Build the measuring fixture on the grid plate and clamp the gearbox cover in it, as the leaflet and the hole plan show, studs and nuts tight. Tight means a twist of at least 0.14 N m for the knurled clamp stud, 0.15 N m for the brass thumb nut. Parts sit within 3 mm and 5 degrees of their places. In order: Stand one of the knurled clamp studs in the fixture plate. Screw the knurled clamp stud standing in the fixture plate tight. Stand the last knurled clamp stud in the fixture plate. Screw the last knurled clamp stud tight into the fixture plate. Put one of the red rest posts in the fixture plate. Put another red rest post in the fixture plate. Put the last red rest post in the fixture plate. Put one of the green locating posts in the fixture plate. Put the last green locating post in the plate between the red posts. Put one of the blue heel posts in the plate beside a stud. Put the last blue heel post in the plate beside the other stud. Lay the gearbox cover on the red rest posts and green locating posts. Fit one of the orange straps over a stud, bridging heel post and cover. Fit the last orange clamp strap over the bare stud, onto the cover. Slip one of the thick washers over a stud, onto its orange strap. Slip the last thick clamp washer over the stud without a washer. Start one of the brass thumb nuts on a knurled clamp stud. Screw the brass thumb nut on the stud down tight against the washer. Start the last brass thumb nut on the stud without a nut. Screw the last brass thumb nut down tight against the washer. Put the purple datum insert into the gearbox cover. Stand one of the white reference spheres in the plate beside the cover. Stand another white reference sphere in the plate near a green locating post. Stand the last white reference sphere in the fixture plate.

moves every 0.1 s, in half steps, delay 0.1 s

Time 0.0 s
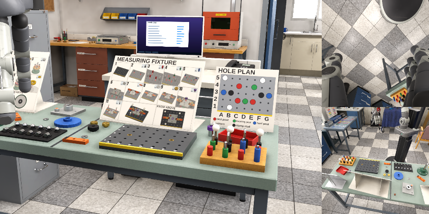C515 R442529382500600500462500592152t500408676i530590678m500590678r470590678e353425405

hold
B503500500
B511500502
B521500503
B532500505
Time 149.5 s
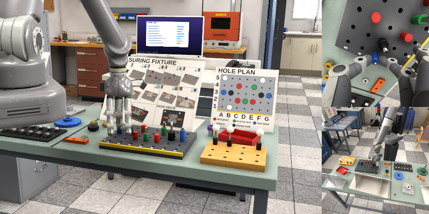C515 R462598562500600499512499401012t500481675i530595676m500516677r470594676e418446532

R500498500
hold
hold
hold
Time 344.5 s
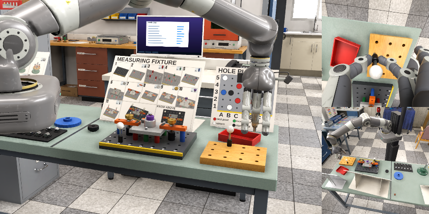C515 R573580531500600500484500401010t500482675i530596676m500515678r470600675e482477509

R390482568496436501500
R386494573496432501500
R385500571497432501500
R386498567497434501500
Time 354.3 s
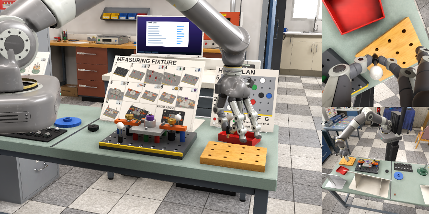C515 R554587537500600500556500417010t500482675i530600675m500515677r470596676e472463509

R390482562497464501500
R383496564497458501500
R381496563498456499500
R379496563498458499500
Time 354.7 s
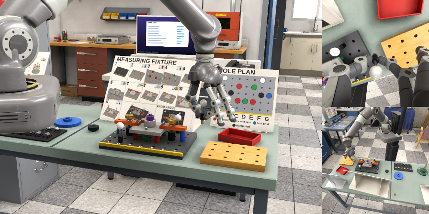C515 R530583550501600499577499436010t500482675i530600675m500515677r470596676e458453512

R379498564498458499500
R383500564500458500500
R384502562500458500500
R383502558498458499500
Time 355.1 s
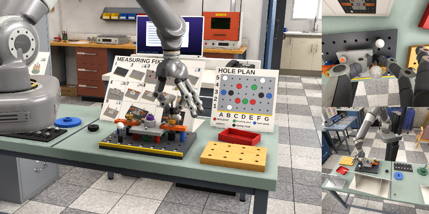C515 R504582564503600499593497465010t500482675i530600675m500515677r470596676e446448515

R379502558498460499500
R383506559500462500500
R390514558499464502500
R418540542499476502500
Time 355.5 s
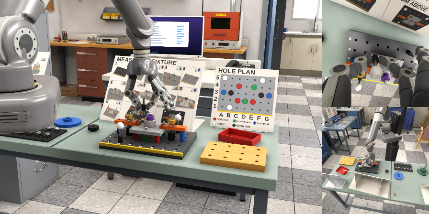C515 R478584577504600500600496495010t500482675i530600675m500515677r470596676e435447518

R451560526500490500500
R477556511502496501500
R495534503
R501514498
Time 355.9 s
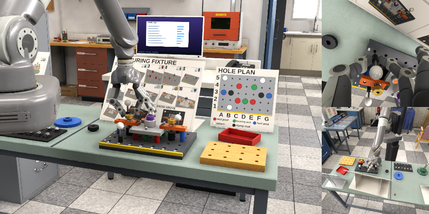C515 R468595583504600500600497504010t500482675i530600675m500515677r470596676e434452525

hold
hold
hold
hold
hold
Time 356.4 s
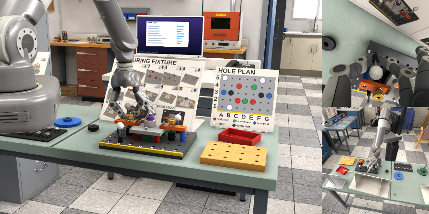C515 R468596582503600500600497503010t500482675i530600675m500515677r470596676e435452525

R503500499
hold
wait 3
R499504497
R499508497
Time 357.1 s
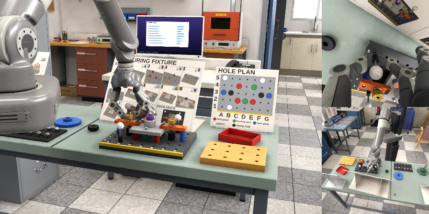C515 R468596582503600500600497503010t500482675i530600675m500515677r470596676e435453525

R499510497
R501510498
R500510500
R500512500501500498500
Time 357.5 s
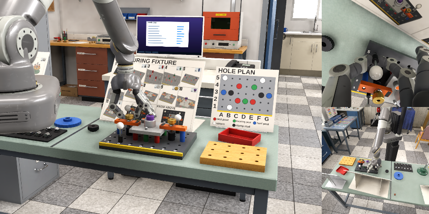C515 R468599582503600500600497503010t500482675i530600675m500515677r470596676e435454526

R500512500
R501510498
R501510498
R501510498
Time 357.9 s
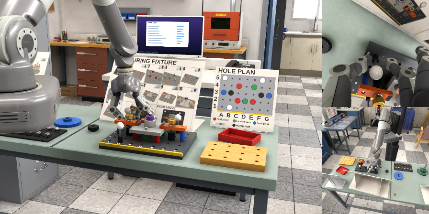C515 R468601582504600500600496503010t500482675i530600675m500515677r470596676e435455527

R500510500
R500510500
R500498500
R500498500
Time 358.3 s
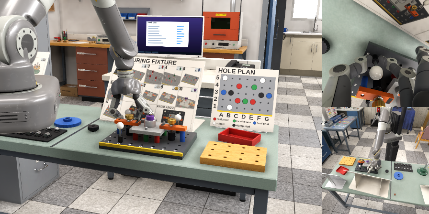C515 R468602582504600500600496503010t500482675i530600675m500515677r470596676e436456527

hold
hold
hold
hold
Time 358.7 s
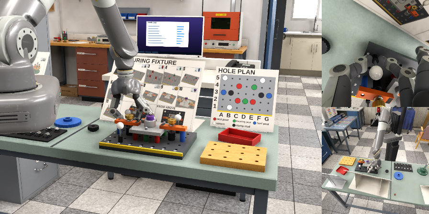C515 R468602582504600500600496503010t500482675i530600675m500515677r470596676e436456527

Rt500509497m500486494r500499500
Rt500502499m500496499r500499500
Rt500499500m500501500r500501500
Rt500498500m500502500r500501500
Rt500497500m500503500
Rt500494500i500503498m500506500r500503498
Rt500487500i500513492m500512500r500516491
Rt500490500i500515491m500510500r500518489
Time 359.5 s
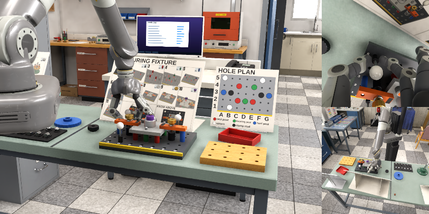C515 R468602582504600500600496503020t500477675i530601674m500521678r470597675e436456527

Ri500515490r500519488
Rt500498500i500511491r500515489
R500496500i500508493r500510492
R500486500t500500501r500506495
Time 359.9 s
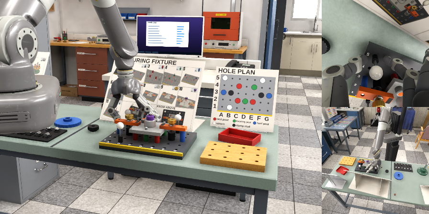C515 R468602582504600500600496503037t500469675i530618663m500529678r470620661e436456527

R500474500i500503497r500503497
R500458500
R501438498
R500414500i500505496
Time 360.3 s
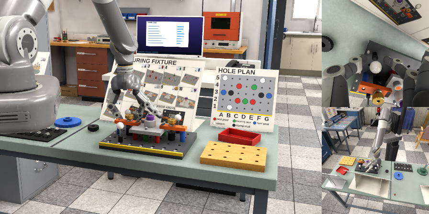C515 R468595582504600501600496503037t500469676i530615665m500529678r470621660e434450523

R498398499499500502500i500506495r500503497
R500392500r500503497
R500392500497500503500i500505496
R497390501i500505496r500503497
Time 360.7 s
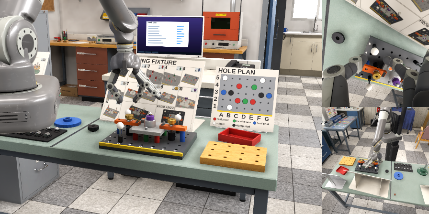C515 R468573582503600501600497503037t500469676i530618663m500529678r470619662e430440512

R494392492499500504500i500505496r500503497
R489400469i500505496r500506494
R484418446499500504500r500507494
R480446430
